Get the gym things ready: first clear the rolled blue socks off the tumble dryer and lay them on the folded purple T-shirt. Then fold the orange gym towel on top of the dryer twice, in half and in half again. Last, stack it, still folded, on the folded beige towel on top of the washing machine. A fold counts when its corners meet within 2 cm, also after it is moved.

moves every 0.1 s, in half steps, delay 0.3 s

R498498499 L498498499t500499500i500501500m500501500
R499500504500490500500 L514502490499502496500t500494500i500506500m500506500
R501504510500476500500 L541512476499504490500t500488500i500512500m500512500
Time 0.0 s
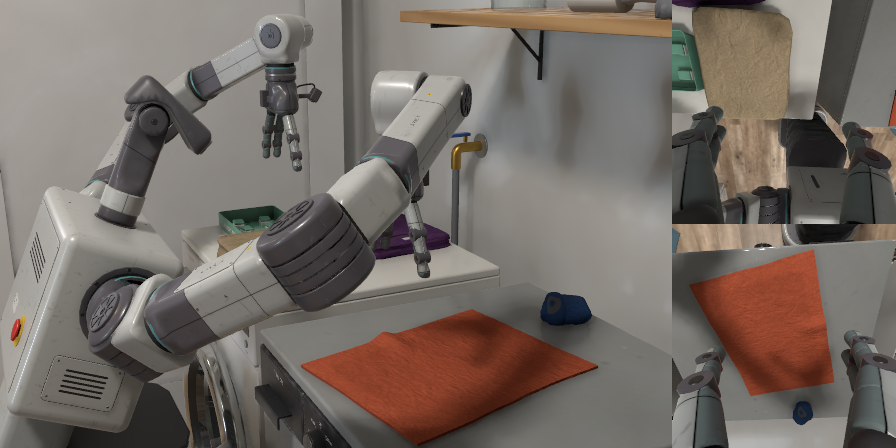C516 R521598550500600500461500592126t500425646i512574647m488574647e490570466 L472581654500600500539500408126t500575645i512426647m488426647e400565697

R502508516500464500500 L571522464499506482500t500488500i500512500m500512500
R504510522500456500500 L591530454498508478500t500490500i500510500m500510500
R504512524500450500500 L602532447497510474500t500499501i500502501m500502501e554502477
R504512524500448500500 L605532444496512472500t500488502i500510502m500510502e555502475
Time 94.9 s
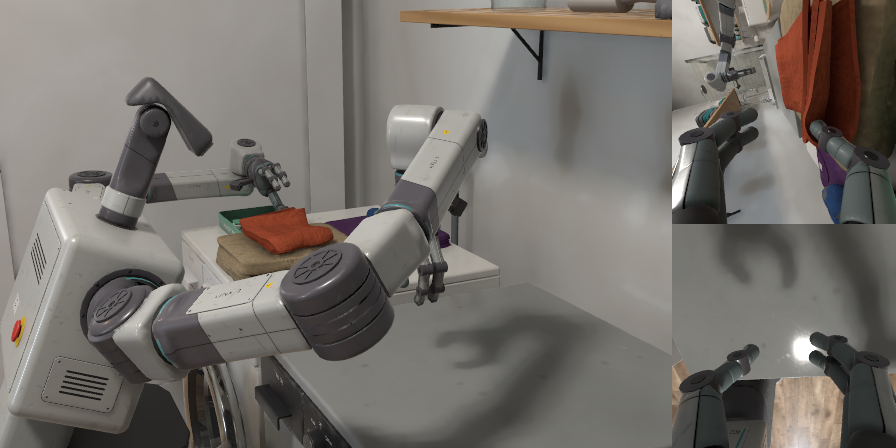C516 R527610547500600499539500408055t500464645i512536646m488536647e496584464 L468615705544525414514593534058t500538646i512463647m488463647e358611711

L499504504504500499500
L496500509
L492498515
L489496520
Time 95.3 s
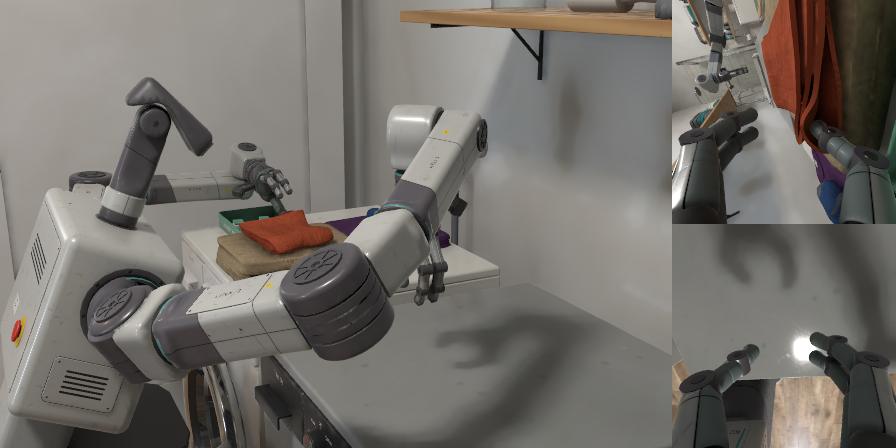C516 R526610547500600499539500408055t500464645i512536646m488536647e496584464 L469619706546528416515591539058t500538646i512463647m488463647e358611711

L485494523
L482488524
L478484527
L475478523
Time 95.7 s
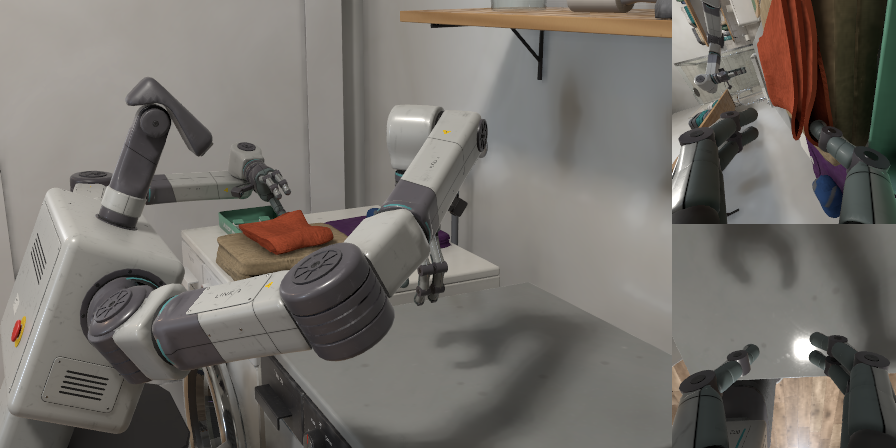C516 R527610547500600499539500408055t500464645i512536646m488536647e496584464 L468619710546529416515590540058t500538646i512463647m488463647e359611711

L472476520
L482482511
hold
L499496496
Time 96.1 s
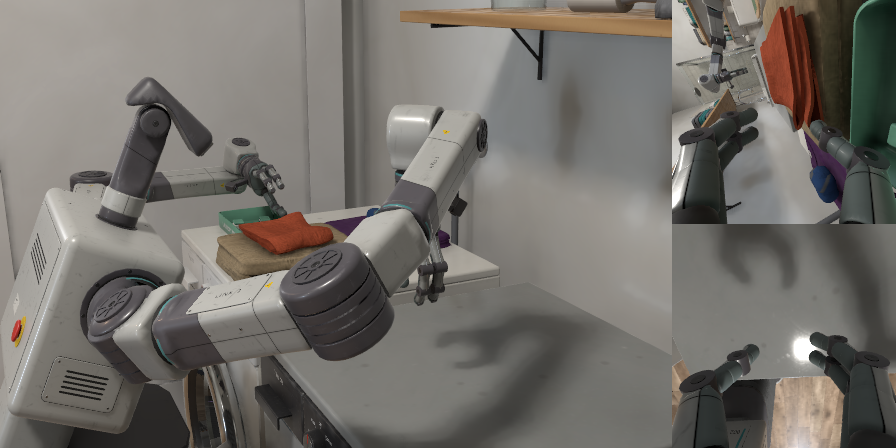C516 R526610547500600499539500408055t500464645i512536646m488536647e496584464 L463616716546529416515590540058t500538646i512463647m488463647e358611711

hold
L495498495502498499500
L478498487512494497500
L459500478523490492500
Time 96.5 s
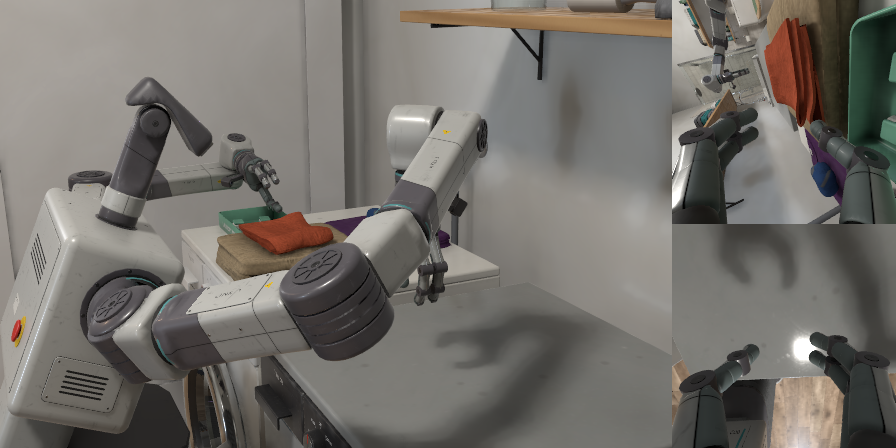C516 R527610547500600499539500408055t500464645i512536646m488536647e496584464 L462615717546529416515591540058t500538646i512463647m488463647e358611711

L443502468532484489500
L438506461536482488500e408528459
L442506462535482490500e418534456
L448508462533484491500
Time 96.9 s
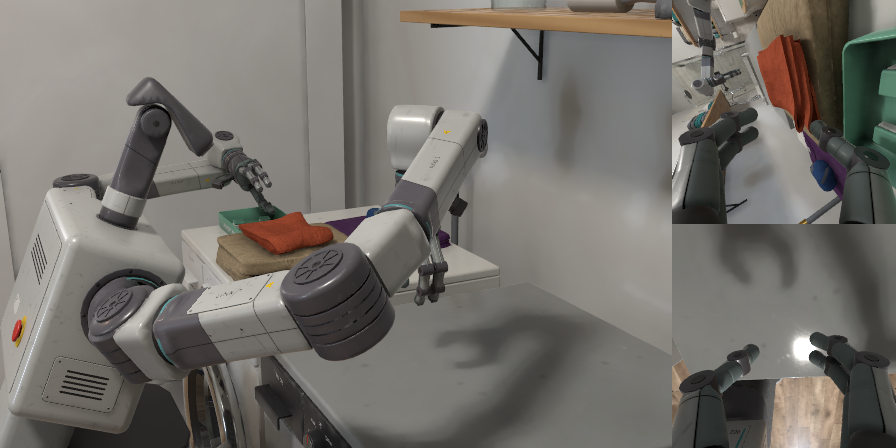C516 R527610547500600499539500408055t500464645i512536646m488536647e496584464 L456616715552537423516585551058t500538646i512463647m488463647e350612708

L453508463530486490500
L454512461530486490500
L459508465526488491500
L465506470523490492500e461524455
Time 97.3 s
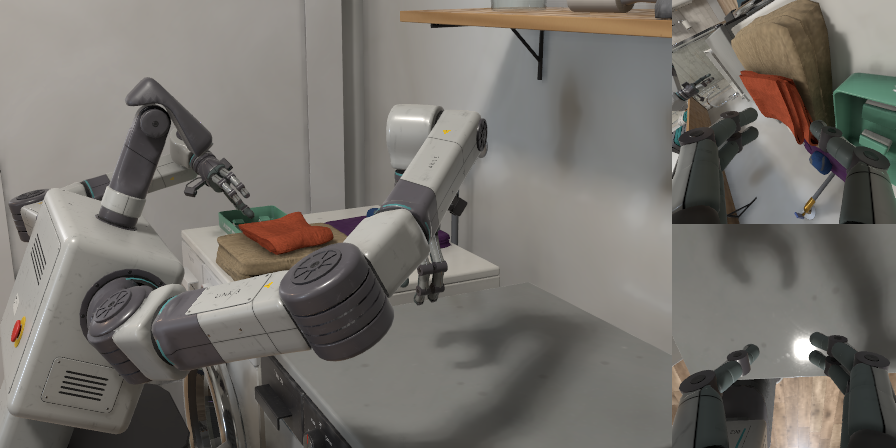C516 R526610547500600499539500408055t500464645i512536646m488536647e496584464 L444618707565550442514567573058t500538646i512463647m488463647e330619698

L481502482
L494500493504498499500
hold
L499496498
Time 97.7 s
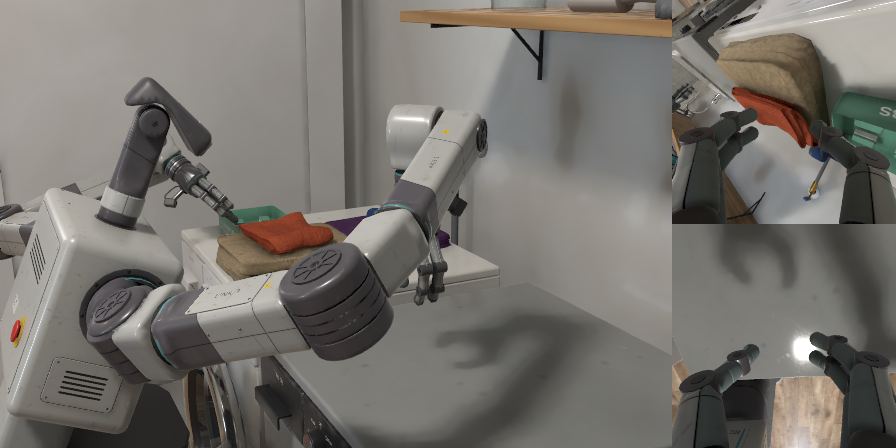C516 R526610547500600500539500408055t500464645i512536646m488536647e496583464 L436621701573554458511552585058t500538646i512463647m488463647e316625684

L499494496502502499500t500503500i500497500m500497500
L503486497513508503500t500506500i500494500m500494500
L509476495527516507500m500494500
L517466495540524510500
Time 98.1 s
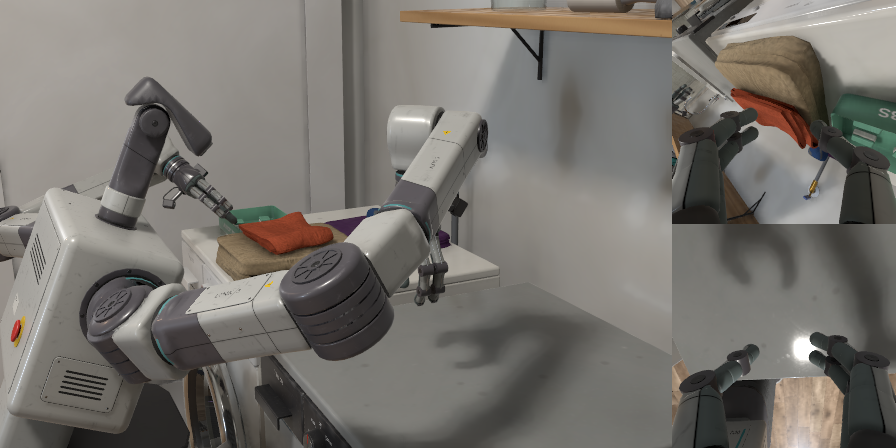C516 R527610547500600499539500408055t500464645i512536646m488536647e496584464 L436621701573555459510551585058t500538646i512463647m488463647e316625684

L521460494549532513500e567466564
L526462491550538515500
L531468492550540517500
L533478491546542518500
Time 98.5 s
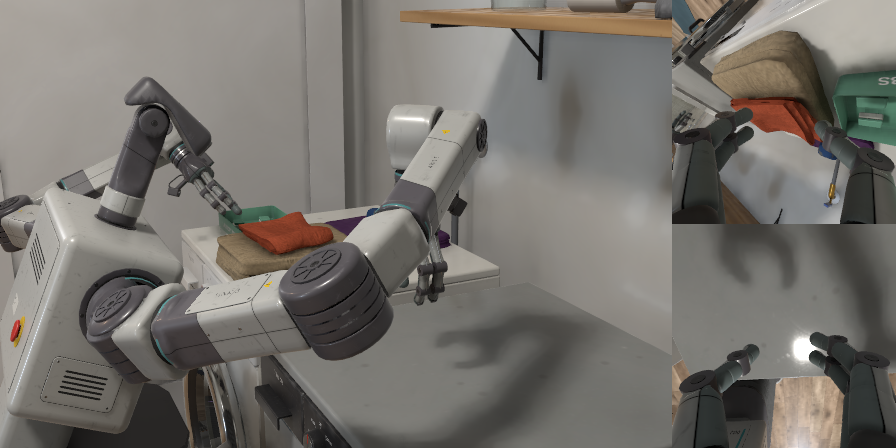C516 R526610547500600499539500408055t500464645i512536646m488536647e496584464 L439616700564567463521532593069t500544646i512458647m488458647e321621690

L537484490543544519500
L541490489541546522500
L544494488540548524500
L544496488534548526500
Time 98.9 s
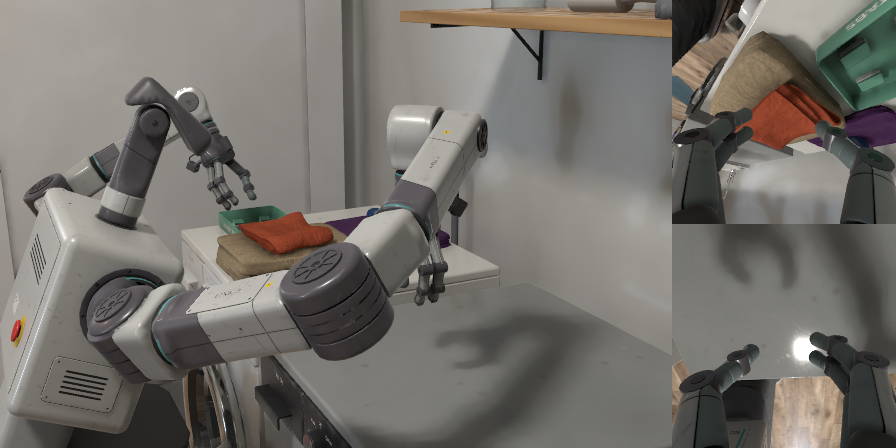C516 R527610547500600499539500408055t500464645i512536646m488536647e496584464 L446611699541588475551500586069t500544646i512458647m488457647e344611705

L544496488530548527500
L539498489525544524500e594466511
Re501498502 L531500492521540523500e575462502
L523506492515532519500e551466496
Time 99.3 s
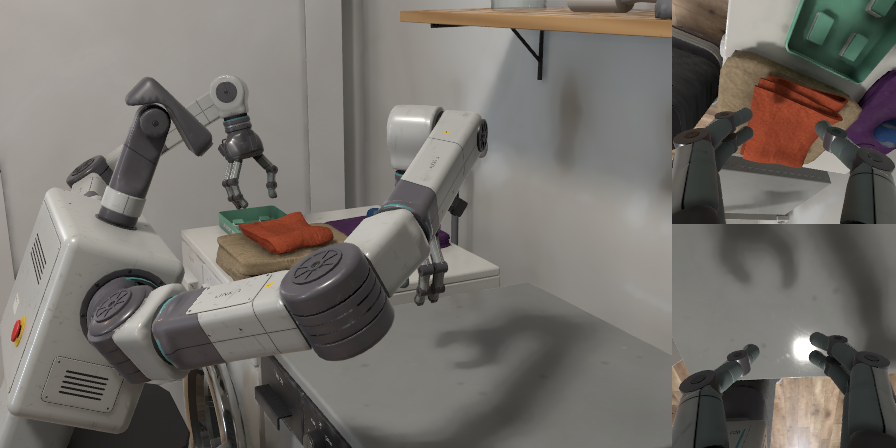C516 R527610547500600499539500408055t500464645i512536646m488536647e496584464 L456611697516598490580493560069t500544646i512458647m488457647e367603712

L515518494509518510500e530482496
L510526497504508505500
L502532499
L499522498
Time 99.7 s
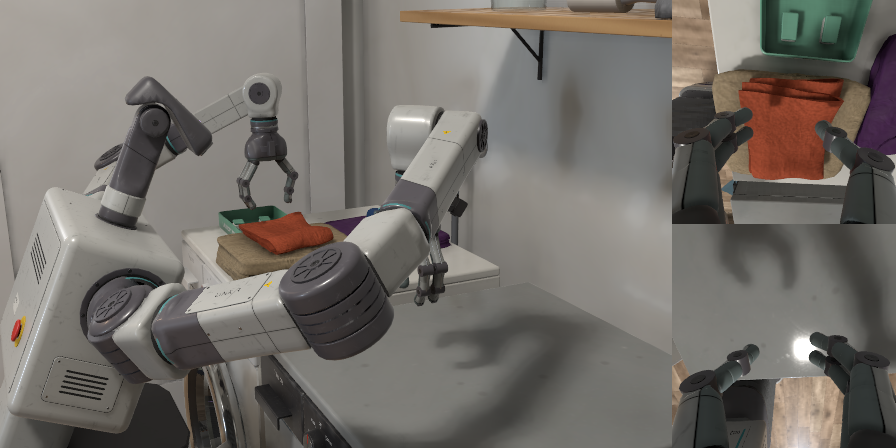C516 R527610547500600500539500408055t500464645i512536646m488536647e496583464 L461613696501600499592499539069t500544646i512458647m488457647e377596712

L498508499
hold
hold
hold
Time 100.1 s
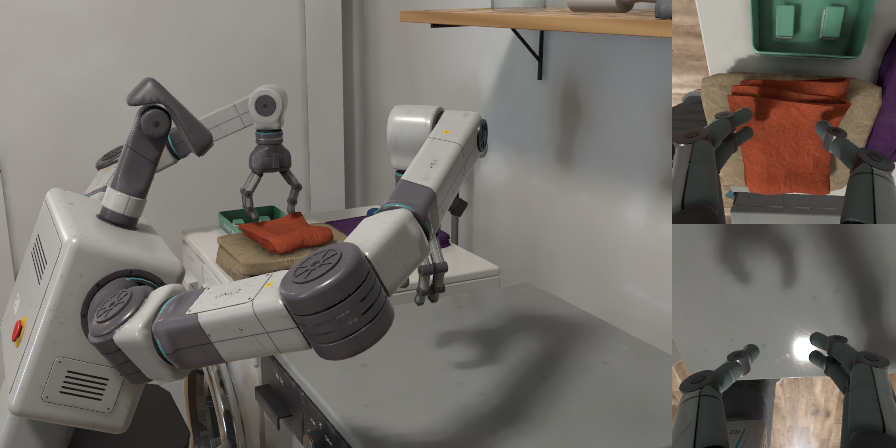C516 R527610547500600499539500408055t500464645i512536646m488536647e496583464 L462619696500600500592500538069t500544646i512458647m488457647e377598712

hold
L498498499
hold
hold
L499500498
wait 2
L498498499
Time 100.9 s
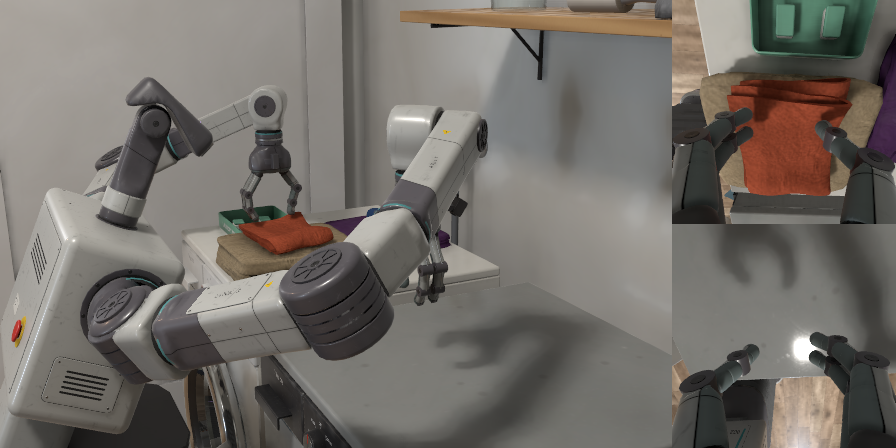C516 R527610547500600499539500408055t500464645i512536646m488536647e496583464 L462619696500600500592500538069t500544646i512458647m488457647e377598712

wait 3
L498498501
L502498506500496500500
L503498510500494500500
L503498510500494500500
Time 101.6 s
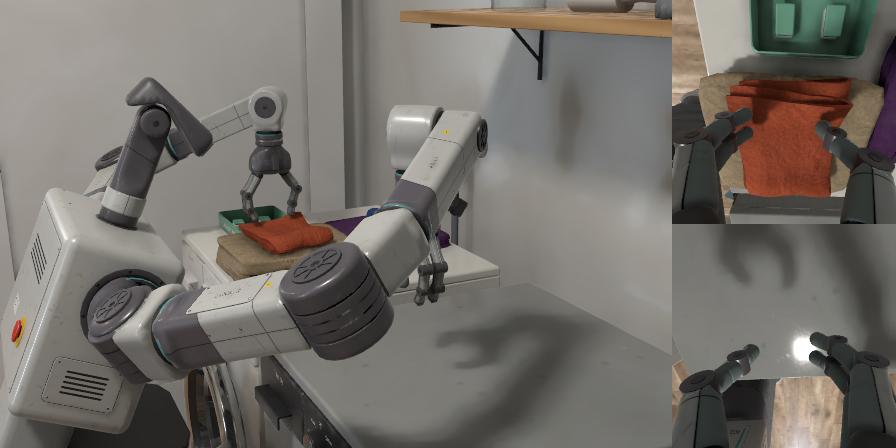C516 R527610547500600499539500408055t500464645i512536646m488536647e496583464 L462619697500600500592500538069t500544646i512458647m488457647e377598712

L503500510500494500500
L503500510500494500500
L500498506502496499500
hold
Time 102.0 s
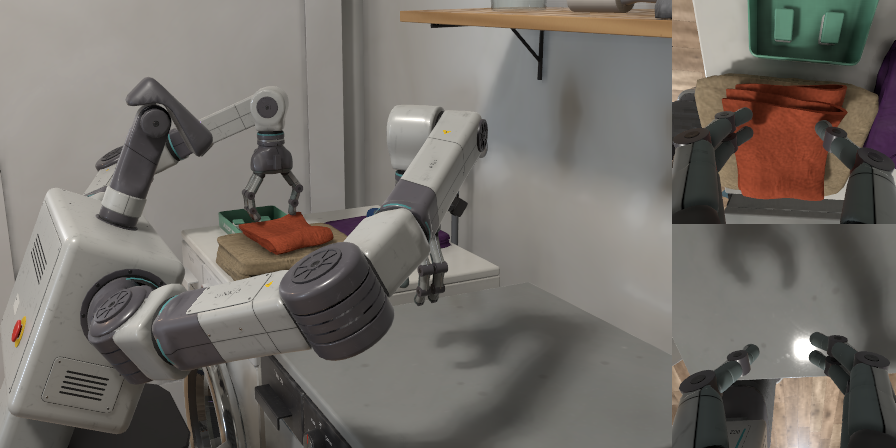C516 R527610547500600499539500408055t500464645i512536646m488536647e496583464 L463620699500600499591500542069t500544646i512458647m488457647e377598712

hold
hold
L494496485499506498500
L491496474499512498500
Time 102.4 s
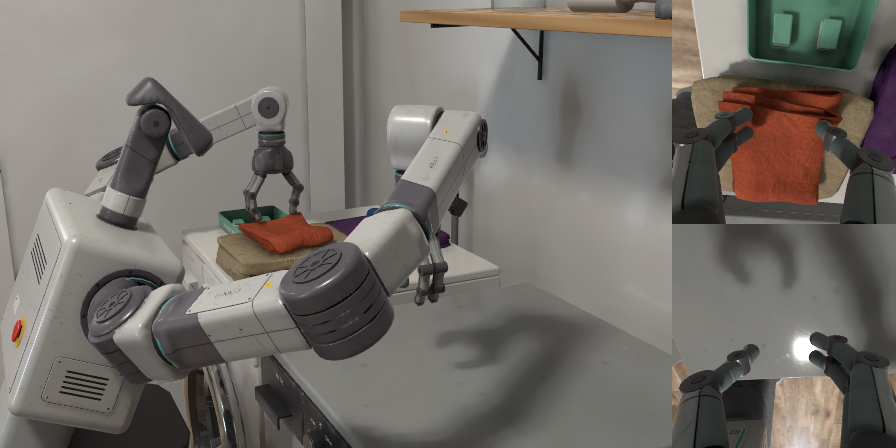C516 R527610547500600499539500408055t500464645i512536646m488536647e496583464 L463620700500600500590500544069t500544646i512458647m488457647e377598712

L492500477
L494508487
L496512495
L499510498
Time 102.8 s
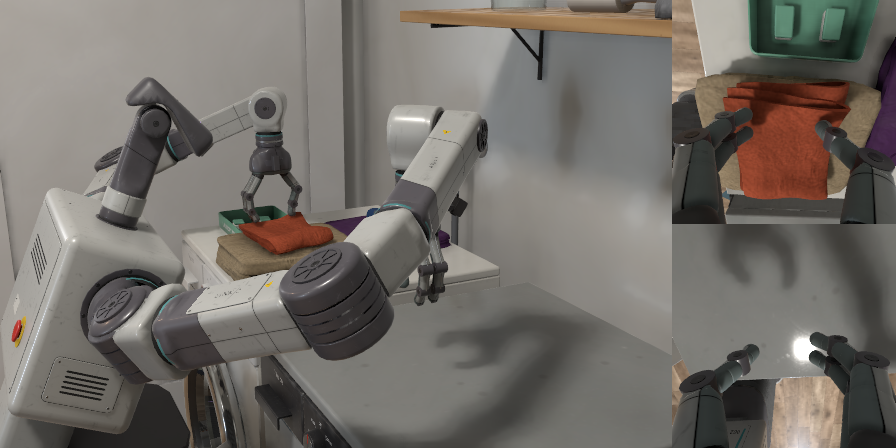C516 R527610547500600499539500408055t500464645i512536646m488536647e496583464 L462620697501600500592499539069t500544646i512458647m488457647e376598712

L499504498500502500500
hold
hold
hold
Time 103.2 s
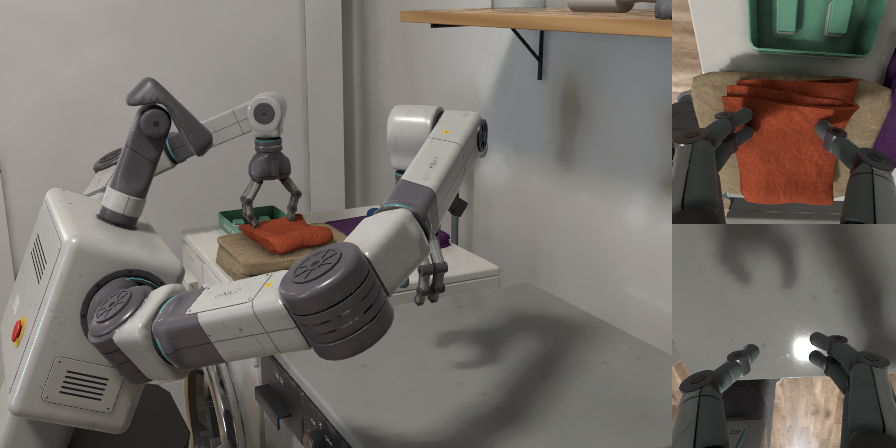C516 R527610547500600499539500408055t500464645i512536646m488536647e496583464 L462623696501600500592500539069t500544646i512457647m488457647e375599712

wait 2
L499498502500498500500
L500498506500496500500
L502500508500494500500
L502500508
L502498508500496500500i500499499
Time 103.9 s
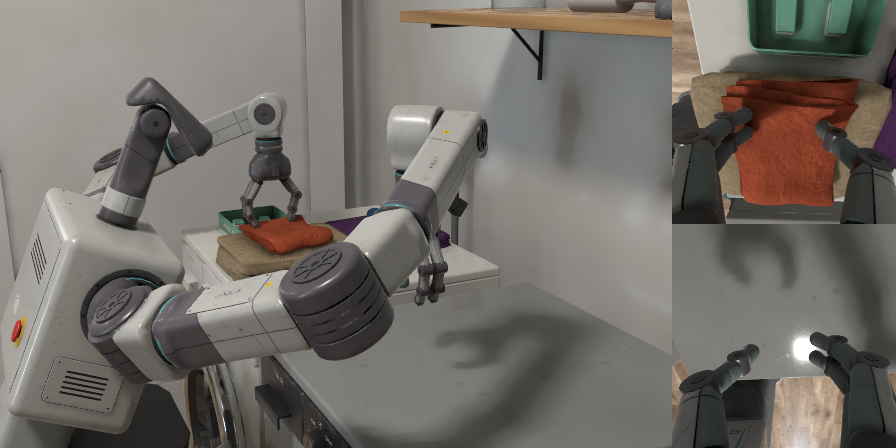C516 R527610547500600500539500408055t500464645i512536646m488536647e496583464 L462623697500600500592500540070t500544646i512457647m488457647e375599712

L500498508500494500500
L500498508
L500498508502496499500
Lt500501500m500501500
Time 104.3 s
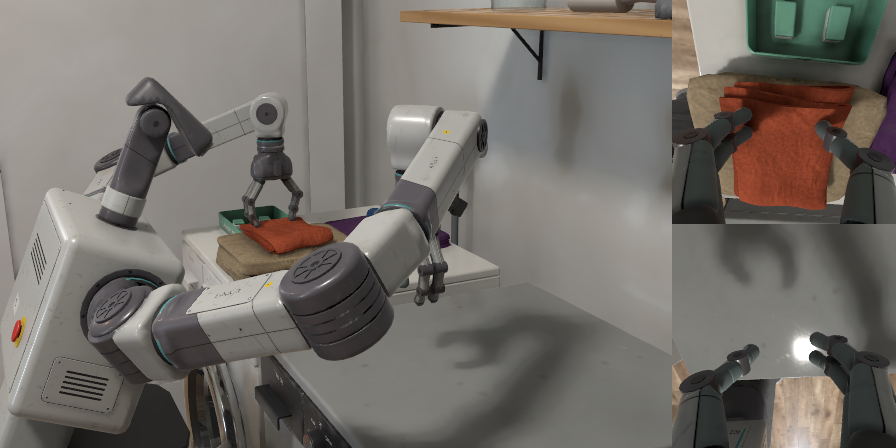C516 R527610547500600500539500408055t500464645i512536646m488536647e496583464 L463623698500600499590500543070t500544646i512457646m488456647e376599712

Li500501500
Li500501501
Lm500502500
hold
L498492499
L498486499
L498478501m500502500
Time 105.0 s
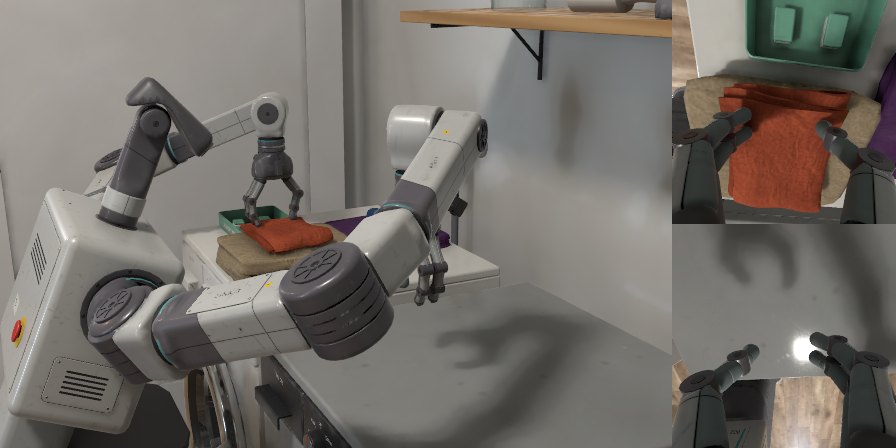C516 R527610547500600500539500408055t500464645i512536646m488536647e496583464 L463623700500600500589500545071t500544645i512457647m488456647e376599712

L494474502m500501500
L486470502m500499500
L480470501m500499500
L484478502
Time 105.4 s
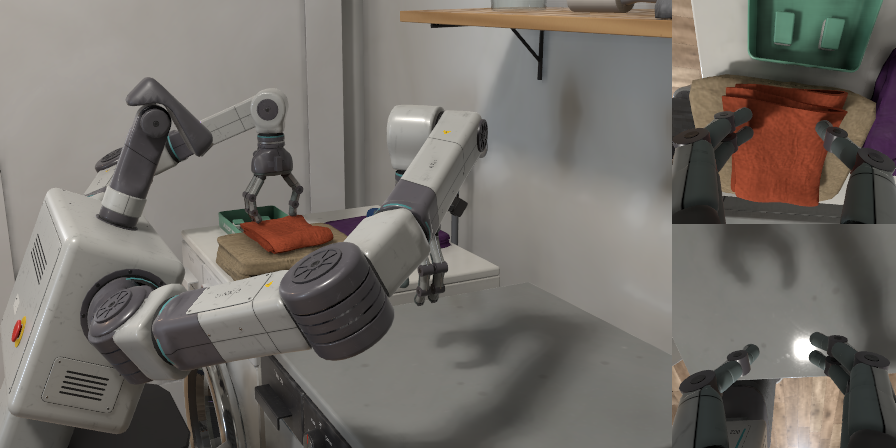C516 R527610547500600499539500408055t500464645i512536646m488536647e496583464 L463620700500600500589500545070t500544646i512457647m488458647e377599712

hold
hold
hold
hold
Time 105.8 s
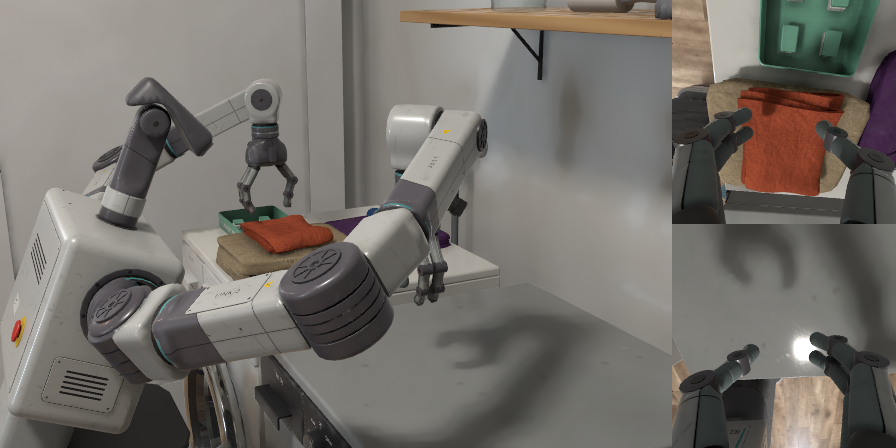C516 R526610547500600500539500408055t500464645i512536646m488536647e496583464 L460616701501600500589499545070t500544646i512457647m488457647e375598712

Re504500505 L495504491494500510500e510484497
L492512486490500517500e515472494
L497514488491500519500e519472495
L500516494492500517500e524478496
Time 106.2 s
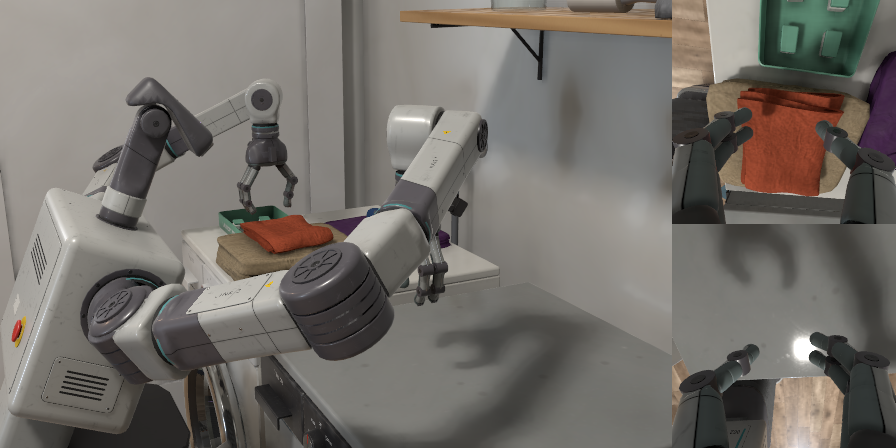C516 R526610547500600499539500408055t500464645i512536646m488536647e496583464 L460616700498600498589503545070t500544646i512457647m488457647e376597712

L501516498e518488497
L499512498499500502500e506494498
L498504499e508500500
L501498502e508498500
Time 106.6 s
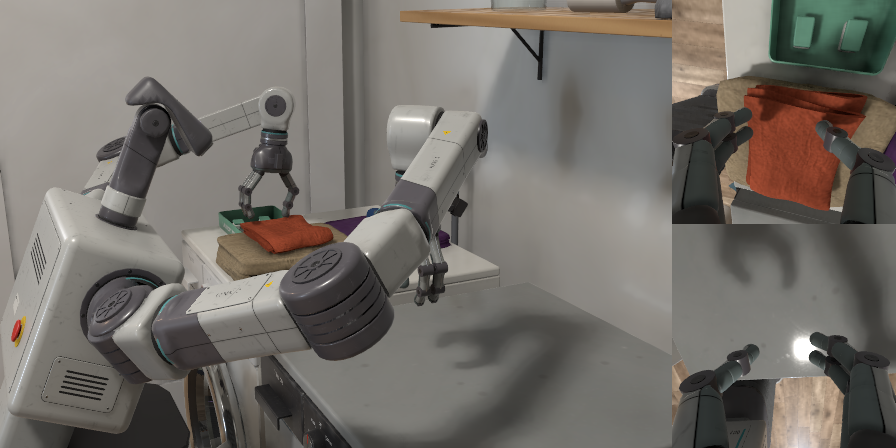C516 R527610547500600499539500408055t500464645i512536646m488536647e496583464 L459620699486599493588515545070t500544646i512457647m488457647e378593711

L503496503
L504498501
L504500501
L503498503
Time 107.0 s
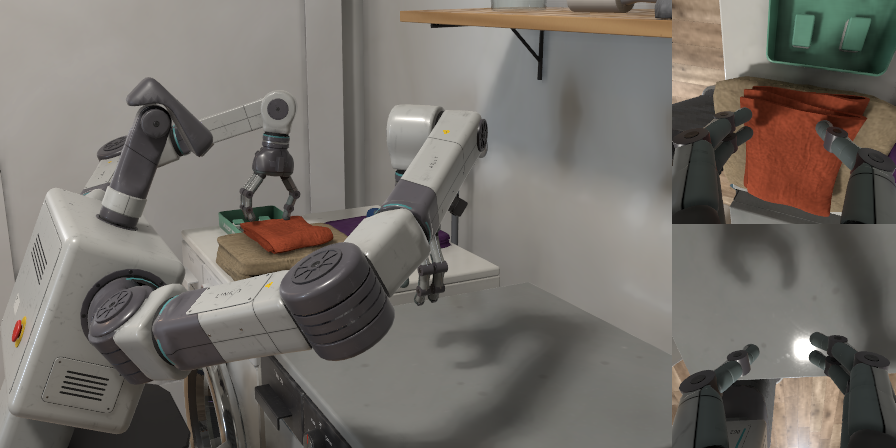C516 R527610547500600500539500408055t500464645i512536646m488536647e496583464 L460621699486599493588516545070t500544645i512457647m488457647e378593711

hold
hold
hold
L499478498t500506500i500494500m500494500
